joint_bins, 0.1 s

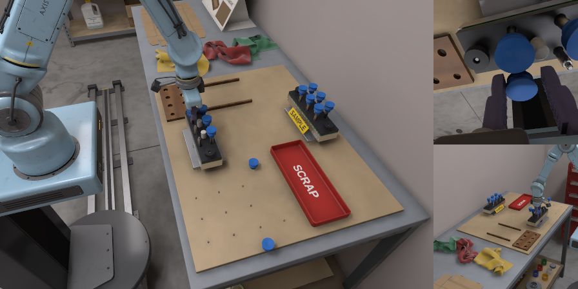R joints -9 33 0 124 -8 26 3, 469 60 125, 0 -1 -100, 0 -100 1, 34. Torso joints 530. Base. Camera 368 -617 683, 18 66 -73, 96 -27 -2

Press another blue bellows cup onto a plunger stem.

129 126 129 127 128 131 126 121 128 128 128 128
